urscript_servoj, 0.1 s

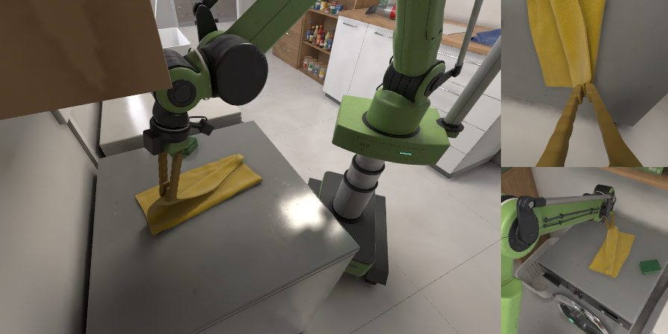R joints 37 34 122 -4 74 -18, 704 -523 104, 16 -22 -96, 33 93 -16, 2. Torso joints 208. Camera 943 -226 496, -67 -27 -69, -36 93 -1
servoj([0.6509, 0.5912, 2.1214, -0.0712, 1.2919, -0.3195])
rq_move(249)
set_torso([0.208])

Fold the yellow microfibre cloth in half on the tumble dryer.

servoj([0.7011, 0.5890, 2.1269, -0.0412, 1.2111, -0.4601])
rq_move(255)
